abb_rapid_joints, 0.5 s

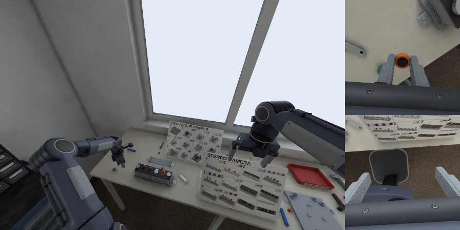R joints -14 8 5 91 -20 88 20, 400 -196 429, 0 0 -100, 0 -100 0, 110. L joints 53 45 28 85 -48 51 -50, 452 480 86, 0 0 -100, -73 -69 0, 24. Torso joints 596. Base. Camera 59 22 829, 81 20 -55, 24 -97 0
T_ROB_R: MoveAbsJ [-13.5,8.0,4.9,91.1,-19.7,87.7,20.4], vmax, fine, tool0;
T_ROB_R: g_MoveTo 110.0;
T_ROB_L: MoveAbsJ [52.7,45.4,27.7,84.9,-48.3,51.5,-50.3], vmax, fine, tool0;
T_ROB_L: g_MoveTo 24.5;
Set_torso [595.8];
Set_base [0.0,0.0,0.0];

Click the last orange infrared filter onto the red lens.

T_ROB_L: MoveAbsJ [50.1,41.8,28.0,89.3,-47.6,51.8,-46.5], vmax, fine, tool0;
T_ROB_L: g_MoveTo 0.5;
